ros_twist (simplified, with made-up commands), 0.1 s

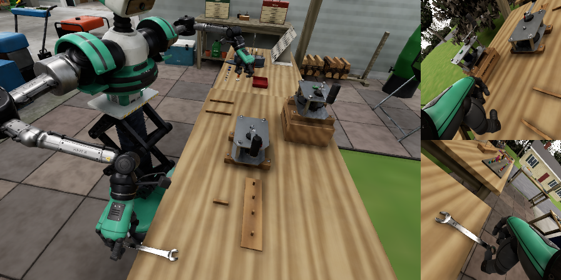R 423 -524 871, 0 0 -100, 23 -97 0, 23, tips 17 21 107, 17 73 108, 6 43 74, -10 41 66, -21 39 60. L 445 375 1023, 0 0 -100, -94 34 0, 21, tips 17 -22 107, 17 -72 108, 6 -44 74, -10 -40 66, -22 -39 59. Base. Camera 707 -695 1447, -29 73 -62, 91 41 5

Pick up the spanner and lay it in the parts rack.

right_twist: {linear: {x: 0.004, y: -0.002, z: 0.008}, angular: {x: 0.00, y: 0.00, z: 0.00}}
right_gripper: {position: 0.028}
right_thumb: {thumb_x: 0.000, thumb_y: 0.000, thumb_z: 0.000}
right_index: {index_x: 0.000, index_y: 0.000, index_z: 0.000}
right_middle: {middle_x: 0.000, middle_y: 0.000, middle_z: 0.000}
right_ring: {ring_x: 0.000, ring_y: 0.000, ring_z: 0.000}
right_little: {little_x: 0.000, little_y: 0.000, little_z: 0.000}
left_twist: {linear: {x: 0.000, y: 0.000, z: 0.000}, angular: {x: 0.00, y: 0.00, z: 0.00}}
left_gripper: {position: 0.021}
left_thumb: {thumb_x: 0.000, thumb_y: 0.000, thumb_z: 0.000}
left_index: {index_x: 0.000, index_y: 0.000, index_z: 0.000}
left_middle: {middle_x: 0.000, middle_y: 0.000, middle_z: 0.000}
left_ring: {ring_x: 0.000, ring_y: 0.000, ring_z: 0.000}
left_little: {little_x: 0.000, little_y: 0.000, little_z: 0.000}
cmd_vel: {linear: {x: 0.000, y: 0.000}, angular: {z: 0.00}}
